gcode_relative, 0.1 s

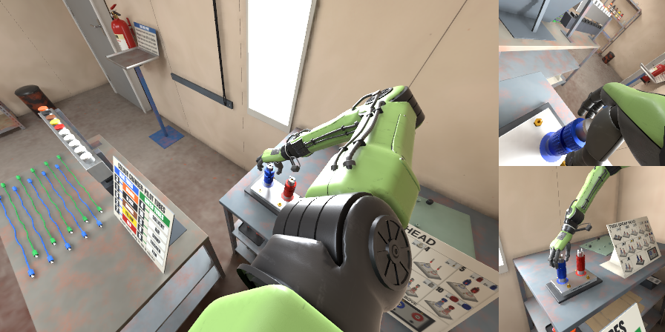R 353 -533 976, 5 -11 -99, 96 29 2, 61, tips 15 9 124, 24 85 125, 6 85 125, -10 40 66. Base. Head -52 50. Camera 97 -61 1633, 39 -51 -77, -79 -61 0

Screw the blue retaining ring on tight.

G91 G1 X0.0 Y0.0 Z0.0 A0.1 B0.1 C0.2 S60.9
